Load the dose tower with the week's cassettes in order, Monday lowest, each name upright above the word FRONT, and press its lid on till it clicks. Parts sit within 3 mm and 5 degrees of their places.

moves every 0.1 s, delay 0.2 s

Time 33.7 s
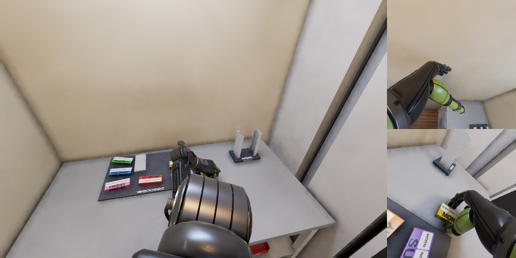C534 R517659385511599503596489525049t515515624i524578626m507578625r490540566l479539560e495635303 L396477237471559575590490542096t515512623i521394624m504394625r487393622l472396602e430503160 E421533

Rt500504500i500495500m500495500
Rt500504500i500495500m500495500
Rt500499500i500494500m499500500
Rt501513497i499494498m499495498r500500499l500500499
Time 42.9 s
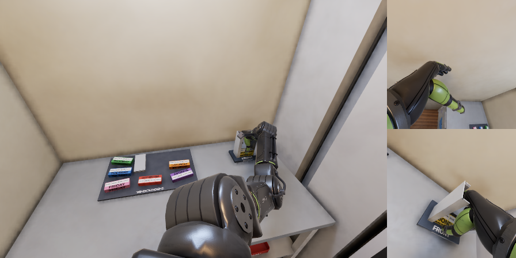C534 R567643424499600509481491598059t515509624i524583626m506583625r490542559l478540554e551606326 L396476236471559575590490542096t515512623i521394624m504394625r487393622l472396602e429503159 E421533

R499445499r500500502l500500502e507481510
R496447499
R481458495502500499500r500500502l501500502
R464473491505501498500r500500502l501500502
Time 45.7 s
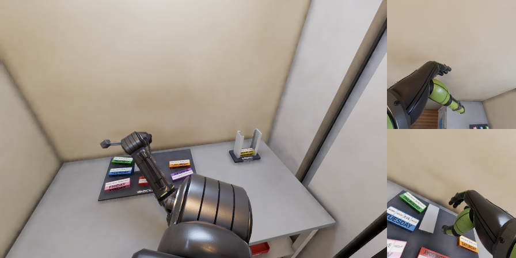C534 R433628397491596525491474596059t515510624i524583626m506583625r490540566l479539559e489628317 L396477236471559575590490542096t515512623i521394624m504394625r487393622l472396602e430503159 E421533

R452514490494501496500
R456520490495500496500
R469524493496500497500
R482526495497500498500
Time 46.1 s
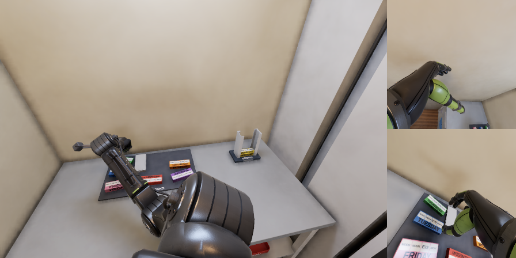C534 R414634393496599516490483598059t515510624i524583626m506583625r490540566l479539559e476623318 L396477237471559575590490542096t515512623i521394624m504394625r487393622l472396602e431503159 E421533

R493522497
R498515498
R501507499
hold
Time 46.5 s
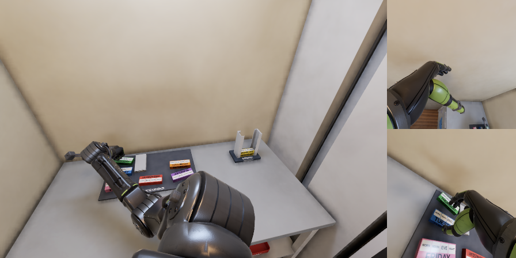C534 R407646391499599512490488599059t515510624i524583626m506583625r490540566l479539559e470621316 L397477237471559575590490542096t515512623i521394624m504394625r487393622l472396602e431503159 E421533

hold
hold
hold
hold
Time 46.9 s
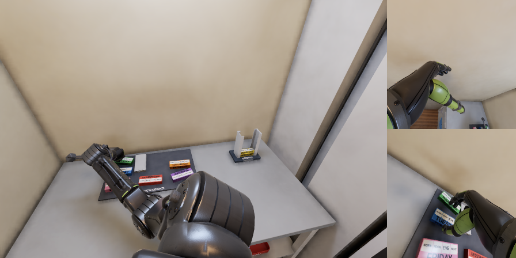C534 R407646391499599513490487599059t515510624i524583626m506583625r490540566l479539559e470621316 L397477237471559575590490542096t515512623i521394624m504394625r487393622l472396602e431503160 E421533

R502498499
hold
hold
hold
R502505499500501500500
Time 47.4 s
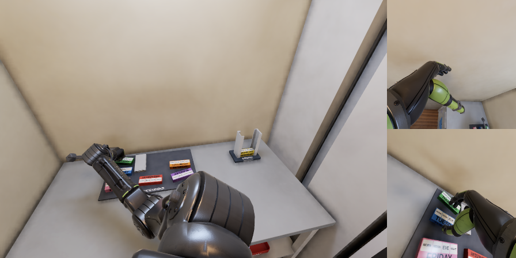C534 R407646391499599513490487599059t515510624i524583626m506583625r490540566l479539559e470621316 L396477237471559575590490542096t515512623i521394624m504394625r487393622l472396602e431503160 E421533

R502513499
R502516499500501500500
R502515499
R501514499
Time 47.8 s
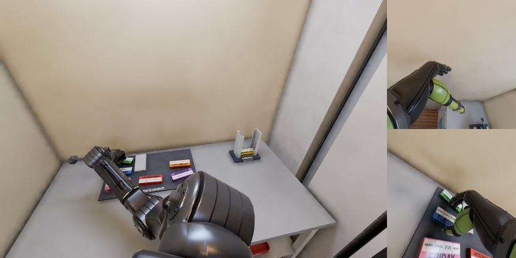C534 R408650391499599512491488599059t515510624i524583626m506583625r490540566l479539559e471622315 L396477237471559575590490542096t515512623i521394624m504394625r487393622l472396602e431503160 E421533

R500511499
R500505499
hold
R501499499t500501500
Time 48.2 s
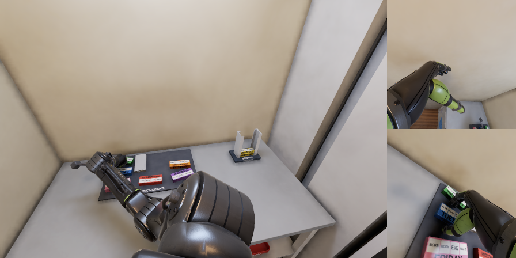C534 R408656391499599512491488599059t515510624i524583626m506583625r490540566l479539559e471623315 L396477237471559575590490542096t515512623i521394624m504394625r487393622l472396602e431503160 E421533

hold
R501499499t500505500i500495500m500495500
hold
Rt500505500i500495500m500495500
Rt500504500i500495500m500495500
Rt500504500i500494500m500495500
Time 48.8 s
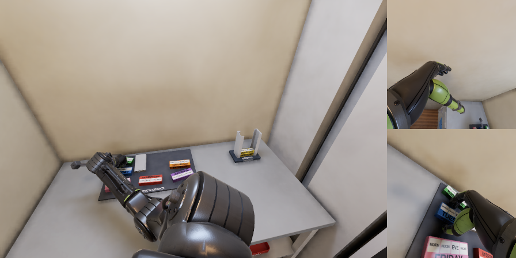C534 R408656391499599512491488599052t515513624i524580626m506579625r490540566l479539559e471623315 L396477237471559575590490542096t515512623i521394624m504394625r487393622l472396602e431503160 E421533

Rt500504500i500494500m500495500
Rt500504500i500494500m500495500
Rt500504500i500494500m500495500
Rt500499500i500499500m500495500
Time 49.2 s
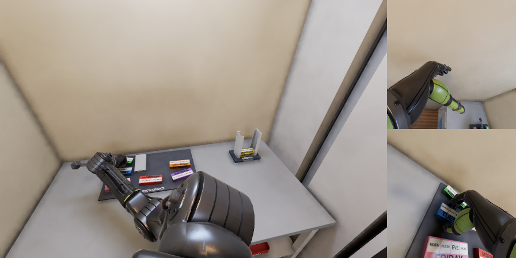C534 R408656391499599512491488599041t515517624i524573626m506573625r490540566l479539559e471623315 L396477237471559575590490542096t515512623i521394624m504394625r487393622l472396602e431503160 E421533

Rt501513498i499493498m500495498r500501499l500500499
Rt502528493i498487496m500489496r500500497l500500497
Rt504540486i498482494m500485493
R501497499t504538487r500500497l501501497
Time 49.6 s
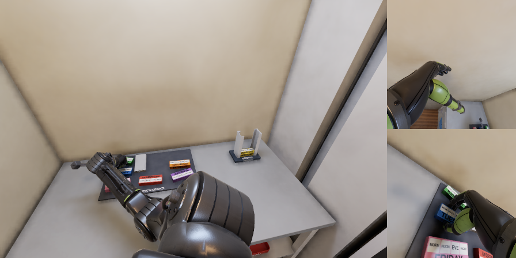C534 R408656391499599512491488599037t515518624i524569626m506570625r490540566l479539559e471623315 L396477237471559575590490542096t515512623i521394624m504394625r487393622l472396602e431503160 E421533

R501488499t504539486i497480494m499482493r500500497
R502477499r500500497l501501498
R505465500501500501500t504538486r500500497l500500498
R510459500502500502500
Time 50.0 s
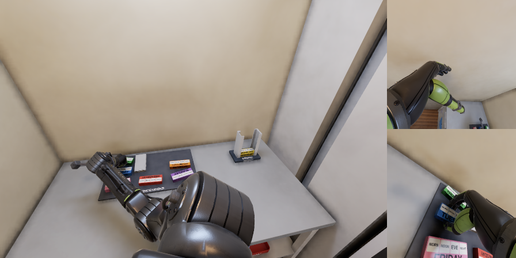C534 R408655391499599512491488599034t515520624i524569625m506569625r490540562l479540556e471623315 L396477237471559575590490542096t515512623i521394624m504394625r487393622l472396602e431503159 E421533

R524460502504499503500r500501497l500500498
R537466505505499504500e527510505
R545474507506499504500e534512505
R549481508507499503500r500501499l500501499e537512502
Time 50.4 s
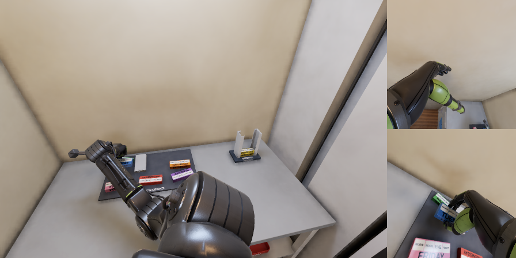C534 R413639392496599516491484598034t515520624i523569625m506569625r490540559l479540553e474623316 L397477236471559575590490542096t515512623i521394624m504394625r487393622l472396602e431503160 E421533

R551486508507500503500
R551487508507500502500
R551489508507499501500r499501499l500501499
R551489509506499501500
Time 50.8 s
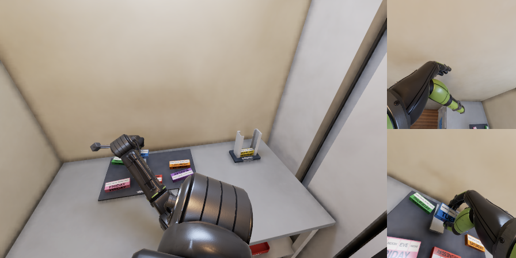C534 R434630396490596526491474596034t515520624i523569625m506569625r490541557l478541552e490629316 L397477237471559575590490542096t515512623i521394624m504394625r487393622l472396602e430503159 E421533

R551489510506500500500
R551489510506500499500
R550489509505500498500e538498498
R550489509504500497500
